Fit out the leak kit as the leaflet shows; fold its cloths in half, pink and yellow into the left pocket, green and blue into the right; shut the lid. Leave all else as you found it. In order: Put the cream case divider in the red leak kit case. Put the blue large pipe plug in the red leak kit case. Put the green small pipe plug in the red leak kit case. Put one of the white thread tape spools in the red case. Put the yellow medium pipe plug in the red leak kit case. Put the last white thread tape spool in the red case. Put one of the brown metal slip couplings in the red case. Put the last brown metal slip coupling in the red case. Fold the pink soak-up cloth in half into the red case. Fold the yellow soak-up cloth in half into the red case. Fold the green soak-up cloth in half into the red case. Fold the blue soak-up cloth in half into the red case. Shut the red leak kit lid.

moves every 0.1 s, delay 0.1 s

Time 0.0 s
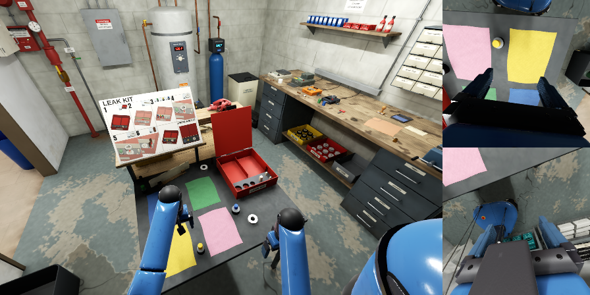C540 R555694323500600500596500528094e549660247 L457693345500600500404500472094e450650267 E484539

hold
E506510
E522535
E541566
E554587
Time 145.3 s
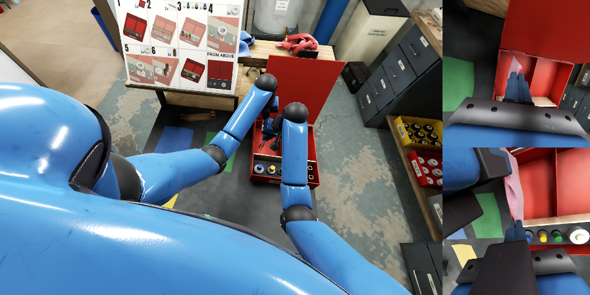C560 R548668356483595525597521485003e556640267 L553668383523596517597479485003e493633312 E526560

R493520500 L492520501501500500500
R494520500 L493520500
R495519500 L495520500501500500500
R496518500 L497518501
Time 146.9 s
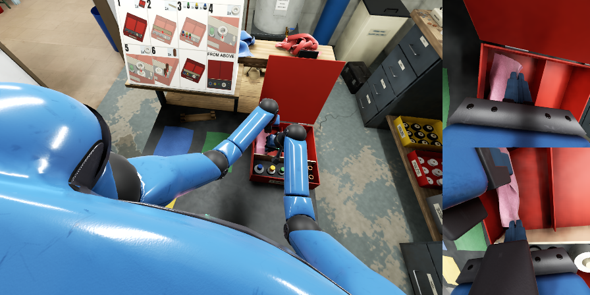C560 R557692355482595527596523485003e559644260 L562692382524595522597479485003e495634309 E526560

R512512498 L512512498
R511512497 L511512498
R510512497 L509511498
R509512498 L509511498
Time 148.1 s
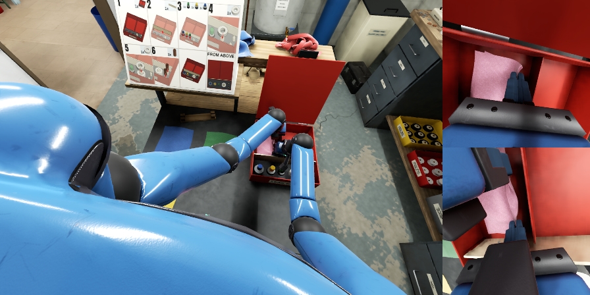C560 R567703353482595527596523485003e563644259 L571702380524594523597479485003e503628312 E526560

R502498500 L502499501500500502500
R504497500 L504498501501500504500
R506496500500500501500 L506496501501500505500
R506496499500500502500 L505496500501500504500
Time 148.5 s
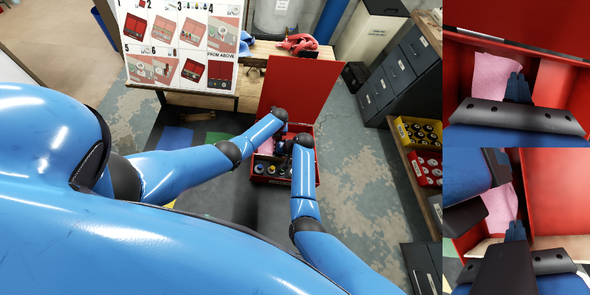C560 R568702353482595527596523485003e563644259 L572702380520595523597483485003e505626313 E526560

L503496499
R500499499 L500499499500500501500
hold
hold
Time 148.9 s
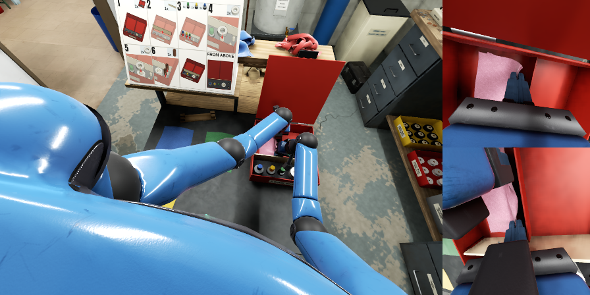C560 R569701353480594527596524485003e563644259 L573701380517596524598486485003e507623313 E526560

hold
hold
R500500500500500500512 L500500500500500500515
L500500501500500500512
hold
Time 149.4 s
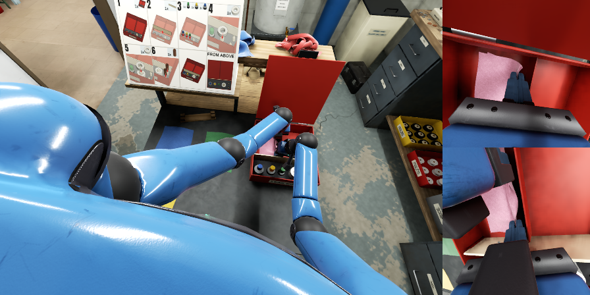C560 R569701353481594527596524485003e563644259 L573701380517596524598486485003e507623313 E526560

hold
hold
hold
R503497500 L502497500
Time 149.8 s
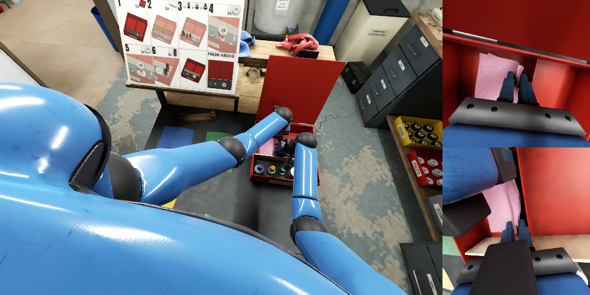C560 R569701353481594527596524485014e564644259 L574701381518596524598486485015e508623314 E526560

R504493500 L503492499
R505485499 L504485499500500499500
R505476498501500498500 L503478499498500497500
R501470496500500496500 L501470500498500496500
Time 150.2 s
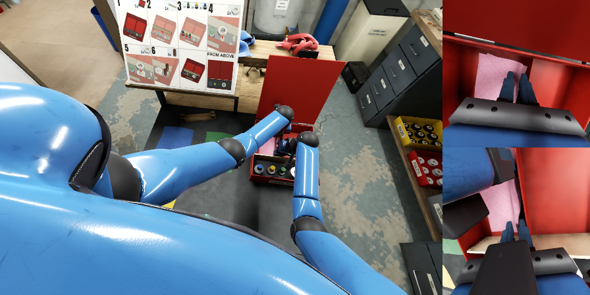C561 R569698353480594527596524485015e564644259 L574697380518596523598485485015e507623313 E526560

R495465496499500495500 L497463502499500496500
R493471497499500495500 L496469502499500497500
R496486499 L498485501
hold
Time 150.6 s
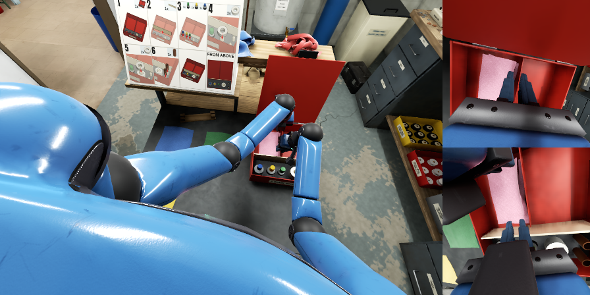C560 R569684352487595527597518485015e562644259 L574683381523595521597479485015e504627312 E526560

hold
hold
hold
hold
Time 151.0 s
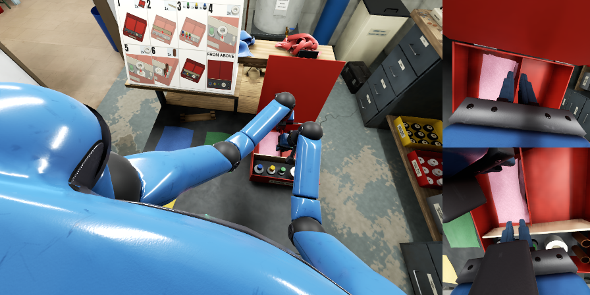C561 R568684351487596526597517485015e562644259 L574683381523595521597479485015e503627312 E526560

L499499500
L499499500
hold
hold
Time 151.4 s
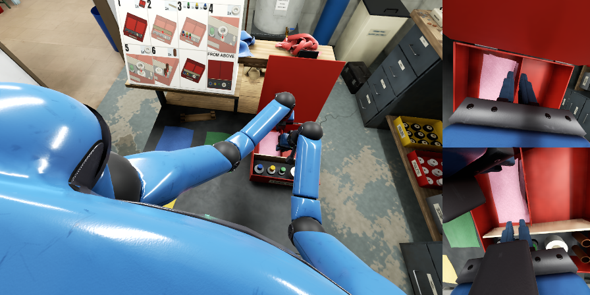C560 R568684351487596527597517485015e562644259 L574683381524595521597479485015e504627312 E526560

hold
R494493490500498498500 L493494493500499499500
R488486480500497496500 L486488486500497498500
R484484475500496495500 L481485481499496498500
